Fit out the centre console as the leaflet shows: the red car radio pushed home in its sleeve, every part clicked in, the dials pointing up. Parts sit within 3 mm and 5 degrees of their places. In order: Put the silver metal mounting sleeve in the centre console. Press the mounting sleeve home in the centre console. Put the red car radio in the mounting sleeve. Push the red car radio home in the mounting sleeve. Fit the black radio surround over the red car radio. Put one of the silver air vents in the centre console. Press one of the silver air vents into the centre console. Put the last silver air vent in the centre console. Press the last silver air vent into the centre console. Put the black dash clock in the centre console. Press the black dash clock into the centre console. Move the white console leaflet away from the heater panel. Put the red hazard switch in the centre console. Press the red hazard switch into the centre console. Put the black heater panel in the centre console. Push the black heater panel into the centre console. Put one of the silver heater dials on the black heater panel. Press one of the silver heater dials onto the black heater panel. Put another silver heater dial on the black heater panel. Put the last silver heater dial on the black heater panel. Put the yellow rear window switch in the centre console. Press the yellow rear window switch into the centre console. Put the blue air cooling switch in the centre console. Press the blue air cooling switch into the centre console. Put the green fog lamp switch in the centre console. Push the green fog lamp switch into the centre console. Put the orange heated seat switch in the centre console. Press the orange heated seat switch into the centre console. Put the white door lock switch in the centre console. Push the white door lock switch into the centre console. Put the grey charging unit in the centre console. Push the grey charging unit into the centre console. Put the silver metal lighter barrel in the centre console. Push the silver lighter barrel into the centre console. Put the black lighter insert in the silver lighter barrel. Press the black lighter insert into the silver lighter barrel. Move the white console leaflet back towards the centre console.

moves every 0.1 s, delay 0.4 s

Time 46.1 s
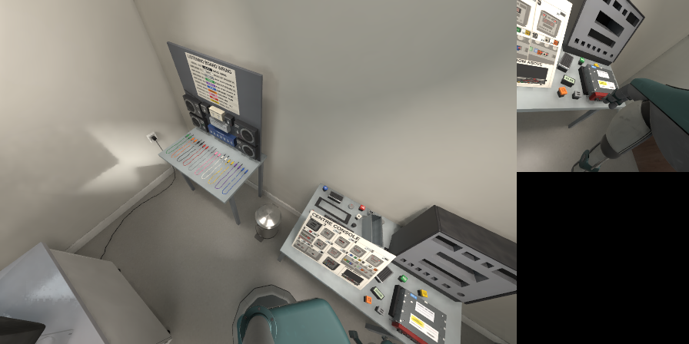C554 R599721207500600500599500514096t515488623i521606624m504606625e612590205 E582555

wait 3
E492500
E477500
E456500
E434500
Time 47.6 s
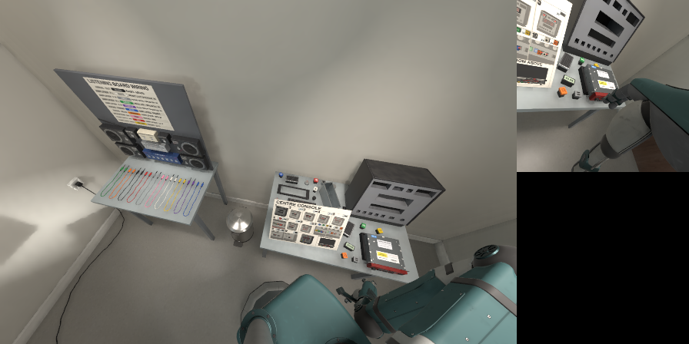C553 R598721261500600500579500562096t515488623i521606624m504606625e610591266 E552554

E312500
E315500
E320500
E329500
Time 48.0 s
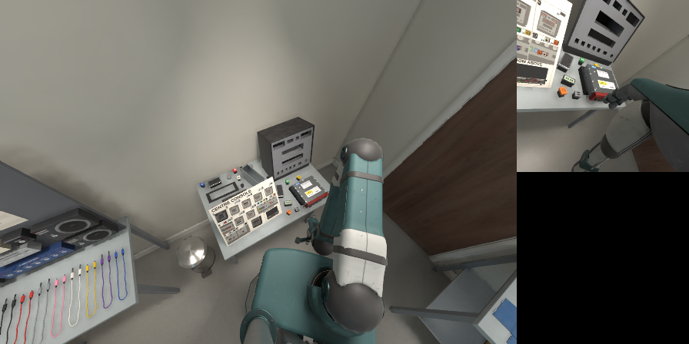C553 R550721322500600500516500599096t515488623i521606624m504606625e556591335 E510554

E341500
E356500
E374500
E394500
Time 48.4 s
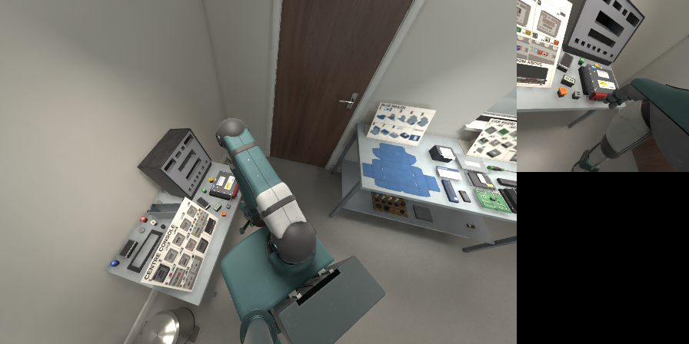C553 R470721334500600500441500581096t515488623i521606624m504606625e465591347 E465554

E417500
E440500
E464500
hold
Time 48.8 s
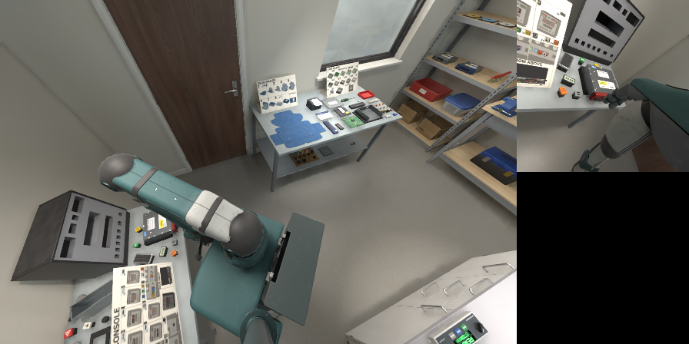C553 R415721300500600500405500532096t515488623i521606624m504606625e404591308 E429554

hold
hold
hold
hold
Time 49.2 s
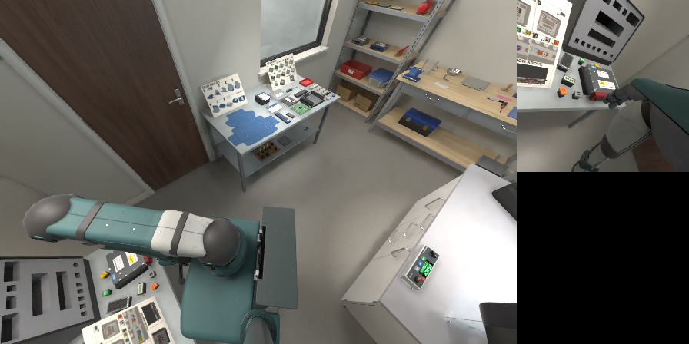C553 R401721278500600500400500508096t515488623i521606624m504606625e388591283 E415554

hold
E501500
E511501
E532502
E560504
E590506
E617508
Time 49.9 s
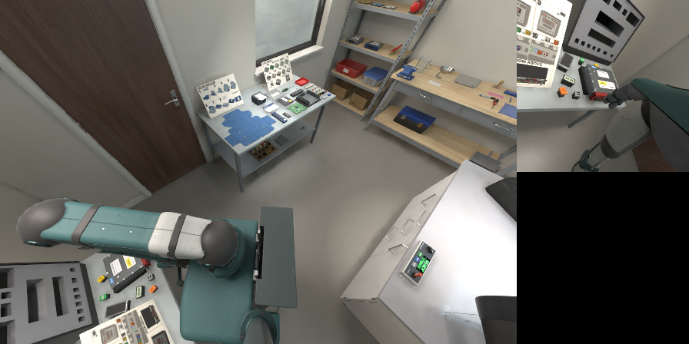C553 R400721277500600500400500506096t515488623i521606624m504606625e387591281 E414554

E639510
E656511
E667511
E671512
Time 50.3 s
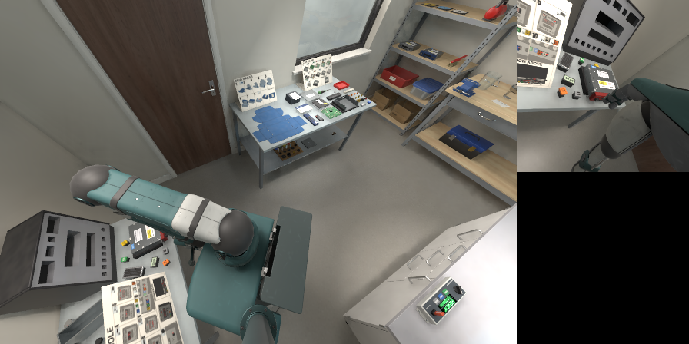C554 R415721300500600500405500532096t515488623i521606624m504606625e404590308 E429555

E668511
E658511
E640510
E617508
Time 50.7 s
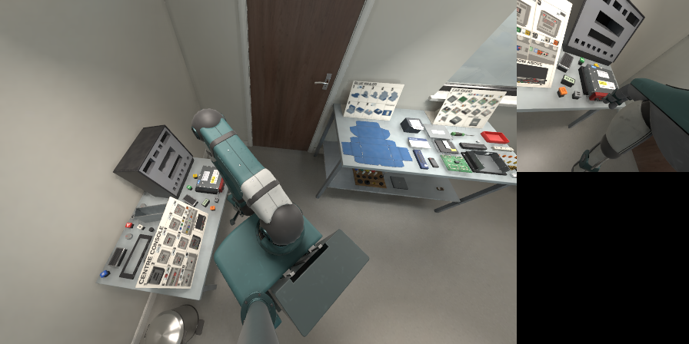C557 R474720336500600500445500583096t515488623i521606624m504606625e470589349 E467558

E589506
E557504
hold
hold
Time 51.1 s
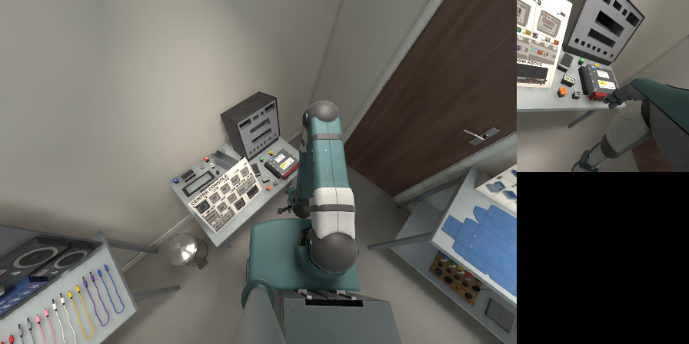C560 R543719328500600500508500600096t515488623i521606624m504606625e547589341 E505561

hold
hold
hold
hold
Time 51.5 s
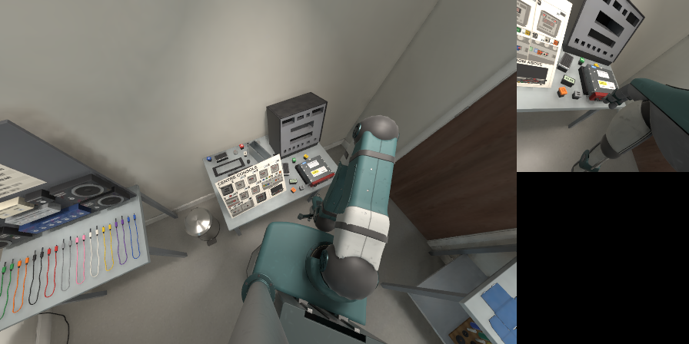C561 R565719314500600500532500595096t515488623i521606624m504606625e573588325 E519562

hold
B500500498
B500500492
B500500482
B500500473
R501500500 B500500465
B500500457
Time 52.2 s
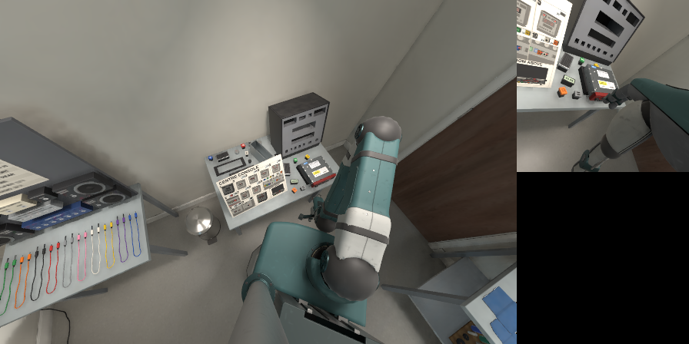C561 R565719313500600500533500594096t515488623i521606624m504606625e573588324 E520562

B500500449
B500500442
B500500436
B500500431
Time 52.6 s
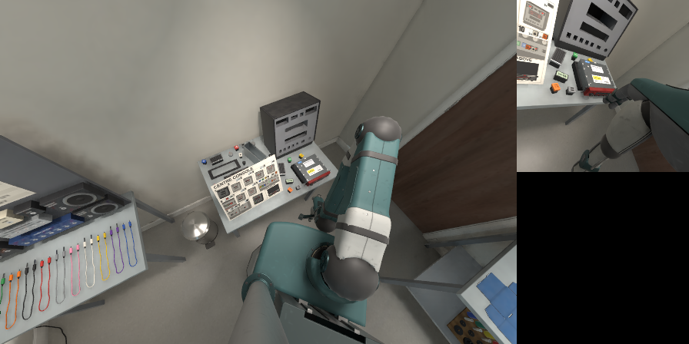C561 R565719313500600500533500594096t515488623i521606624m504606625e573588324 E520562

B500500426
R501500499 B500500421
B500500419
B500500417
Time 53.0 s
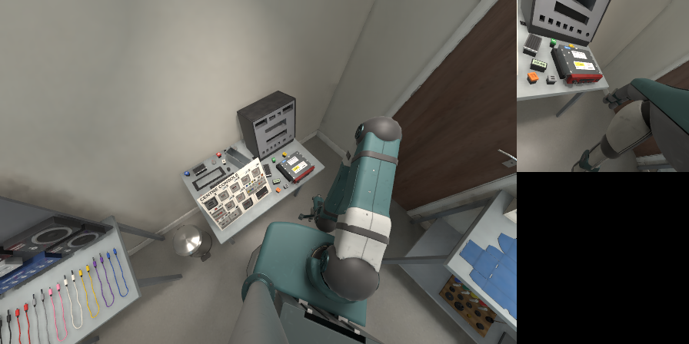C561 R566719313500600500533500594096t515488623i521606624m504606625e573588324 E520562

B500500415
B500500415
B500500416
B500500418
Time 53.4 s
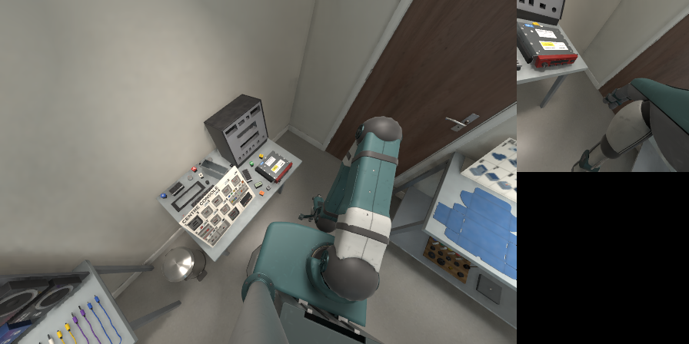C561 R566719313500600500533500594096t515488623i521606624m504606625e574588324 E520562

B500500421
B500500425
B500500429
R500500500 B500500435
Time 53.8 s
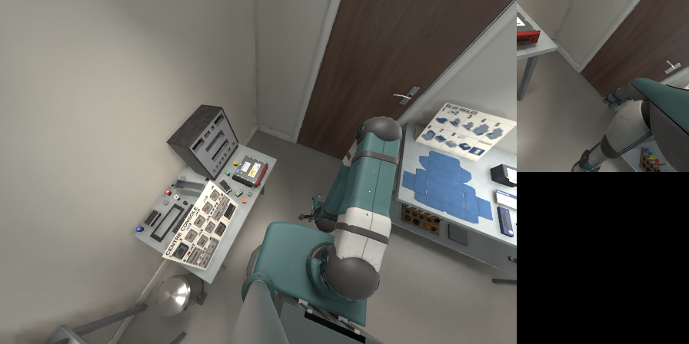C561 R566719313500600500533500594096t515488623i521606624m504606625e574588324 E520562

B500500441
B500500447
B500500454
B500500463
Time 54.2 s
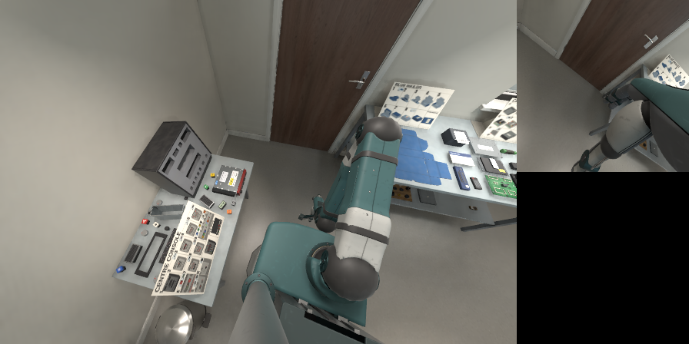C561 R566719313500600500533500594096t515488623i521606624m504606625e574588324 E520562

B500500472
B500500480
R499500500 B500500489
B498500496
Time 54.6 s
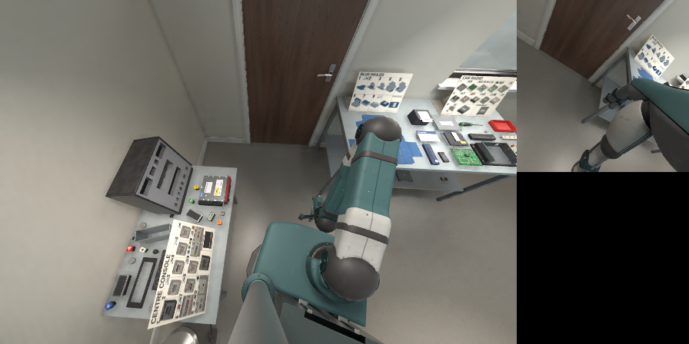C561 R566719313500600500533500594096t515488623i521606624m504606625e573588324 E520562

B490500500
B477500501
B464500501
B453500501
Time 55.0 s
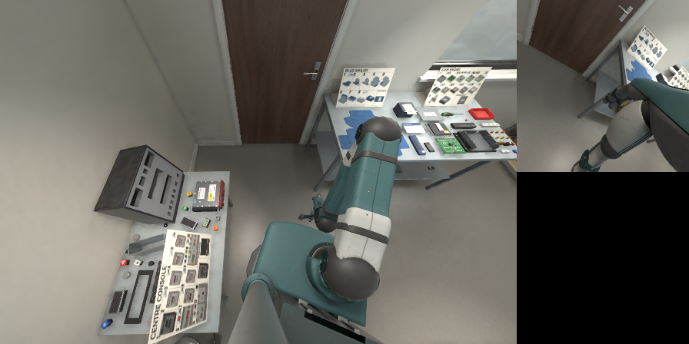C561 R565719313500600500533500594096t515488623i521606624m504606625e573588324 E520562

B445500501
B439500501
B436500500
B435500500
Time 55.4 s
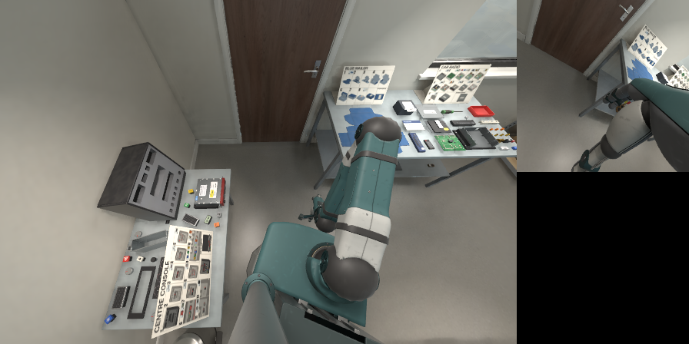C561 R565719313500600500533500594096t515488623i521606624m504606625e573588323 E520562

B436500501
B442500501
B450500500
B460500500
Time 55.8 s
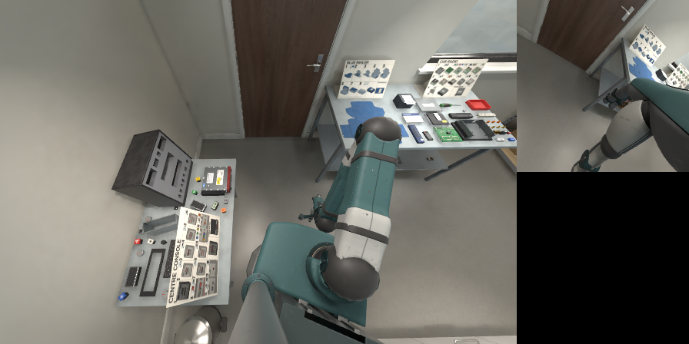C561 R565719313500600500533500594096t515488623i521606624m504606625e573588324 E520562

B471500500
B485500500
B496500504
B500500514
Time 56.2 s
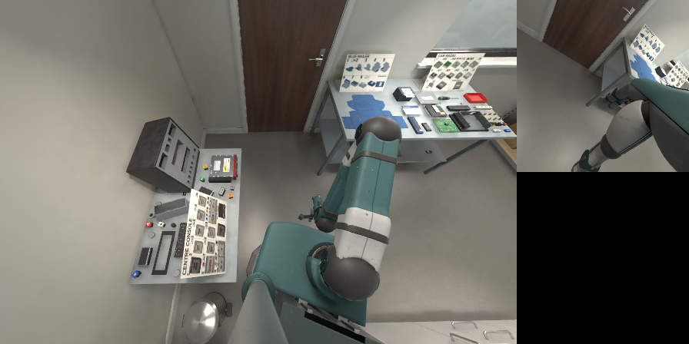C561 R566719314500600500533500594096t515488623i521606624m504606625e574588325 E520562

B500500528
R499499499 B500500542
B500500555
B500500564
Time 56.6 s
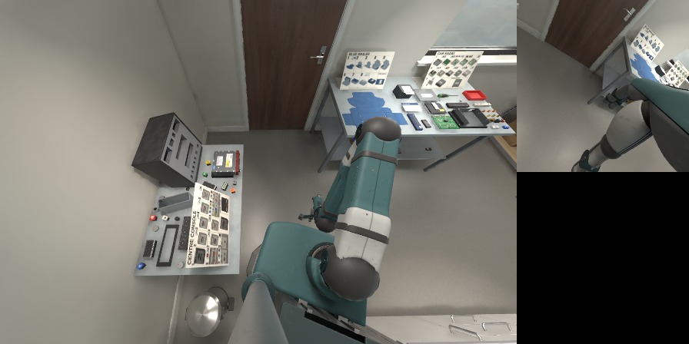C561 R566719314500600500533500594096t515488623i521606624m504606625e574588325 E520562

R500500501 B501500571
B501500574
R499500500 B500500575
B499500572
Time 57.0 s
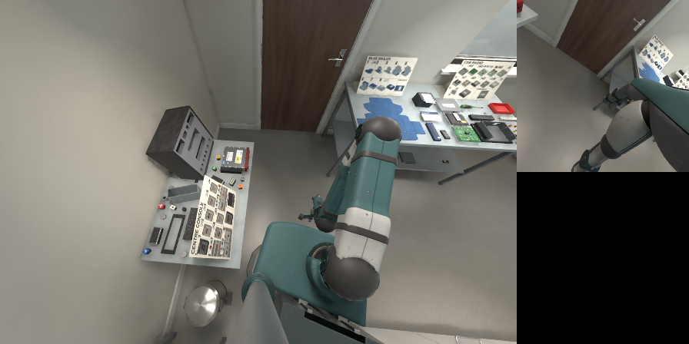C561 R565719314500600500533500594096t515488623i521606624m504606625e573588325 E520562

B500500565
B500500556
B500500545
B500500531
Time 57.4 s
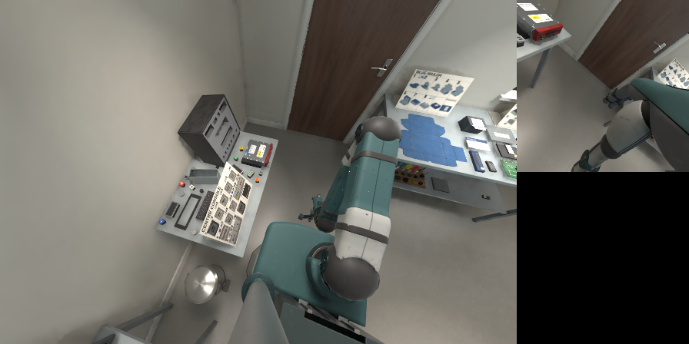C561 R565719313500600500533500594096t515488623i521606624m504606625e573588324 E520562

B500500516
R501500500
hold
R501500500
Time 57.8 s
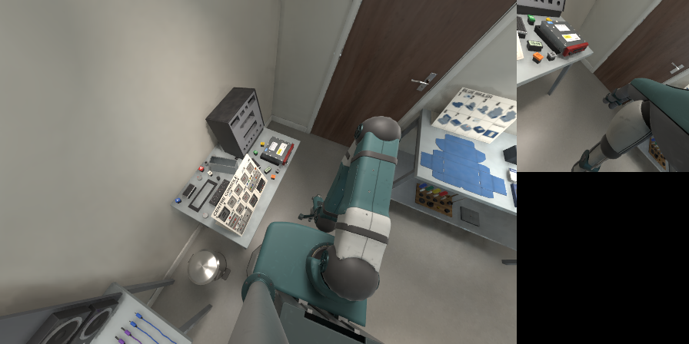C561 R565719313500600500533500594096t515488623i521606624m504606625e573588324 E520562

hold
hold
hold
R500503500
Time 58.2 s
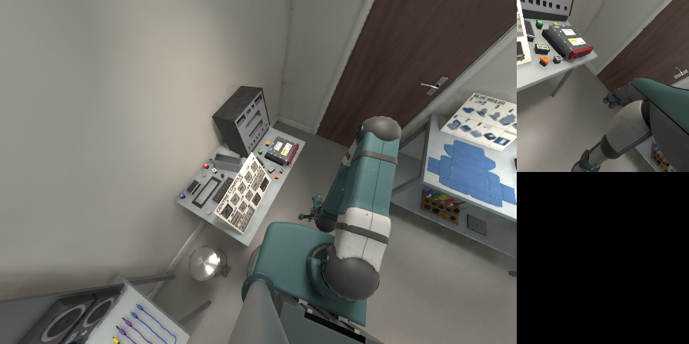C561 R565719313500600500533500594096t515488623i521606624m504606625e573588324 E520562

R500507500e500507500
R500512500e500511499
R500516500e500515499
R500519500e500520500
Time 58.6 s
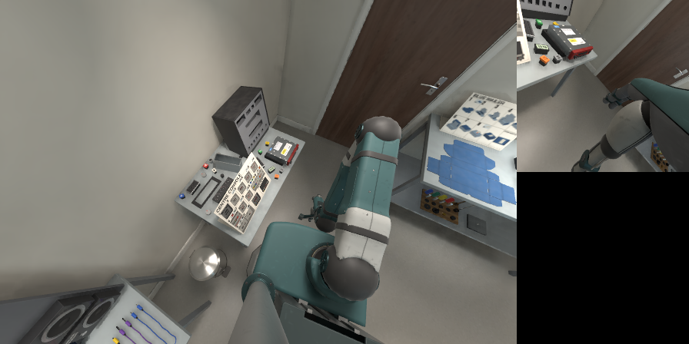C561 R565719313500600500533500594096t515488623i521606624m504606625e573588324 E520562

R500524500e501525502
R500525500e501527502
R500521500e500522501
R500518500e500519500
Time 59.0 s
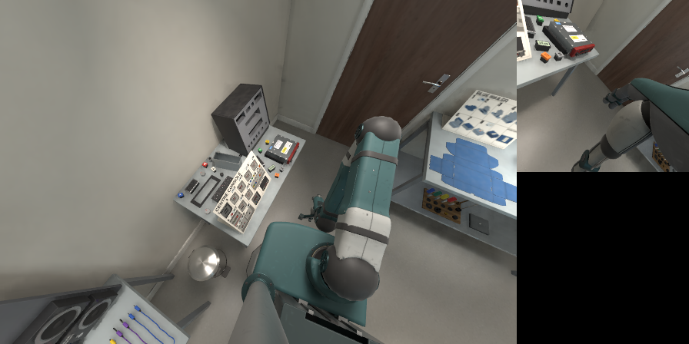C561 R565719314500600500533500594096t515488623i521606624m504606625e573587324 E520562

R500518500e500518500
R500518500e500518499
R500519500e500519499
R500521500e500521500
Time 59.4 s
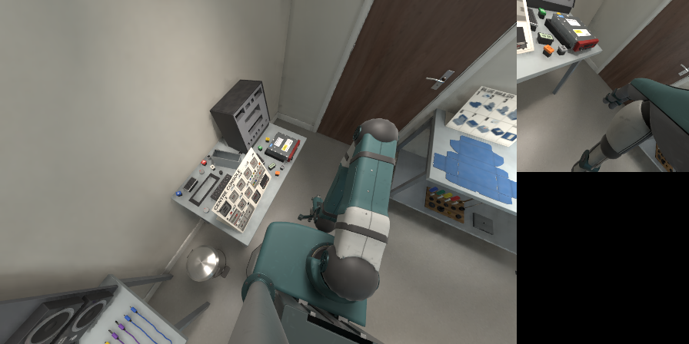C561 R565721313500600500533500594096t515488623i521606624m504606625e573590325 E520562

R500521500e500521500
R500521500e500521500
R500520500e500520500
R500519500e500519500
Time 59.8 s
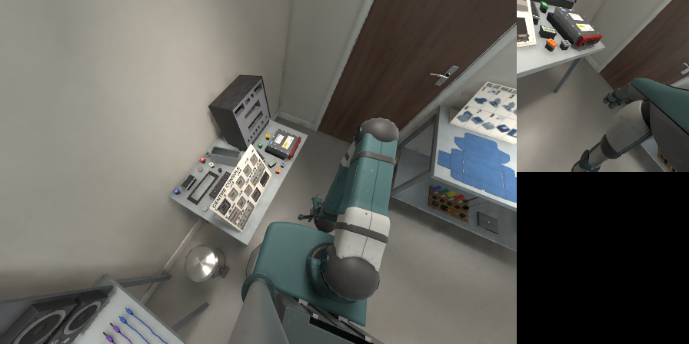C561 R565721313500600500533500594096t515488623i521606624m504606625e573589325 E520562

R500519500e500519500
R500519500e500519500
R500519500e500519500
R500519500e500519499
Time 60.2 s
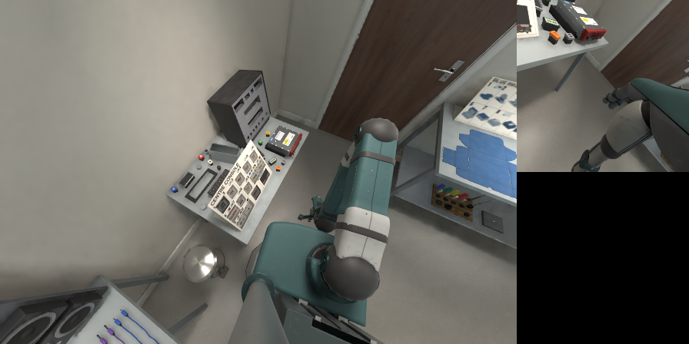C561 R565721314500600500533500594096t515488623i521606624m504606625e573589325 E520562

R500521500e500521500
R500520500e500520500
R501520500e501520500
R500519500e501519500
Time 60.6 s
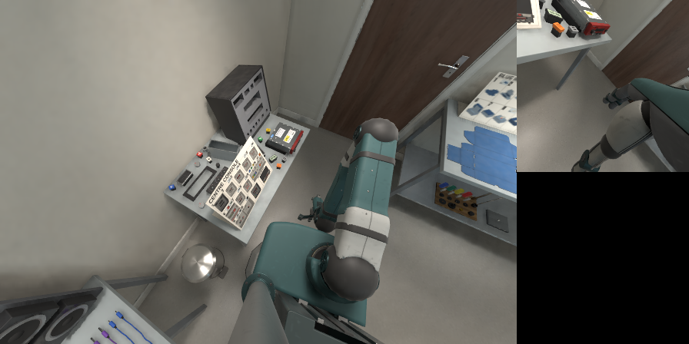C561 R565721314500600500533500594096t515488623i521606624m504606625e573589325 E520562

R500518500e500518500
R500518500e500518500
R500518499e500518499
R500520500e500520499
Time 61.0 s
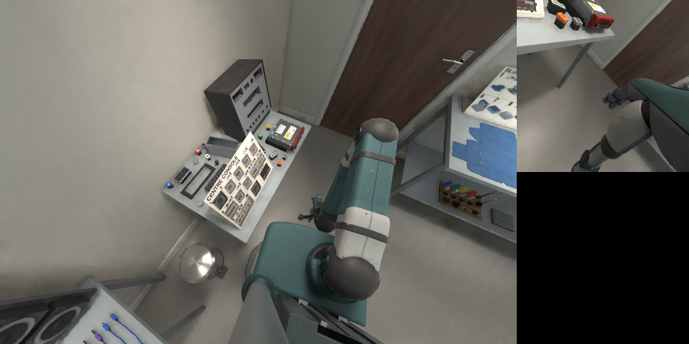C561 R566721314500600500533500594096t515488623i521606624m504606625e573589325 E520562

R500520500e500519499
R500517500e500516498
R500512500e500512498
R500508500e501508499
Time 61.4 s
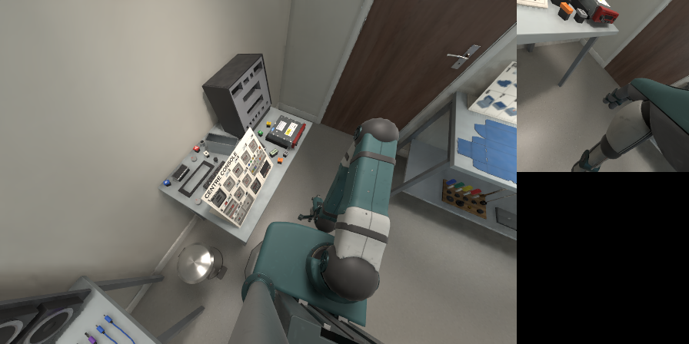C561 R565720313500600500533500594096t515488623i521606624m504606625e573589325 E520562

hold
hold
R501500504499501501500t500501500i500499500m500499500
R504501523493503505500t500511501i500488501m500488500
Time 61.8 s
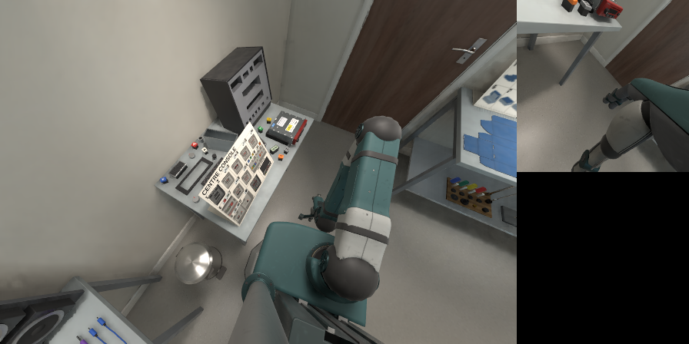C561 R565718314500600500533500594096t515488623i521606624m504606625e573588324 E520562

R508498545487506510500i500493501
R508484555485507511500i500494500m500495500
R507469553486507510500t500501500m500501500
R507459546488507508500t500507501i500493501m500497500
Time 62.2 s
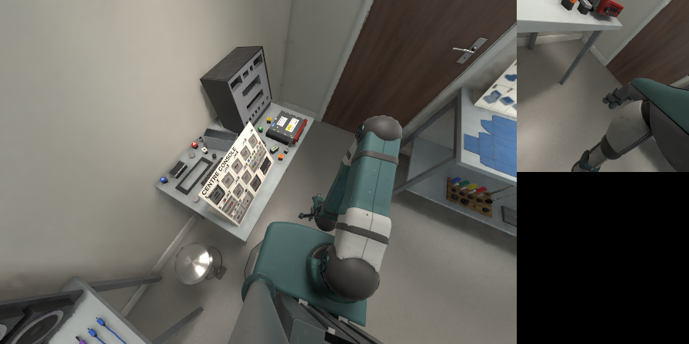C561 R566719315498600498534502594096t515489623i521604625m504605625e573587324 E520562

R509455541491507506500t500502500i500498500m500496500
R512455540494508505500t500507501i500496501m500498500
R513457541496508504500t500498500i500501500m500499500
R513458544498508503500
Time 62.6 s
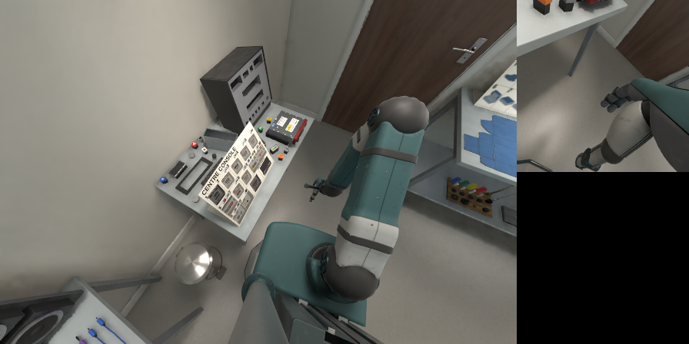C561 R568711336483596480541526587083t515498624i521595625m504597625e568567316 E520562

R513459546500508503500
R509461547501508502500
R504464547502507502500
R497468549503505502500
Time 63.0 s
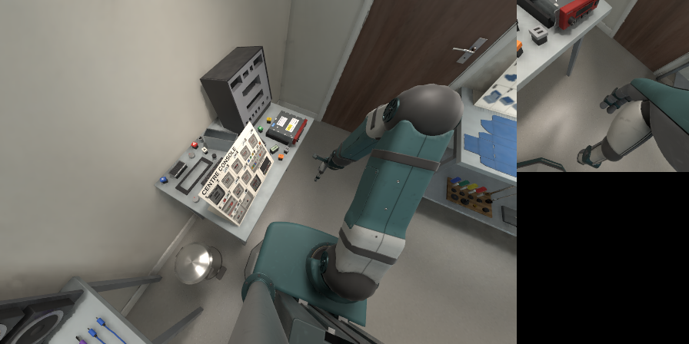C561 R573691354474593474549536580075t515503625i521592626m504594625e565554306 E520562

R491471551504504502500
R482475551504502502500
R474478549505501502500
R467484546505499502500
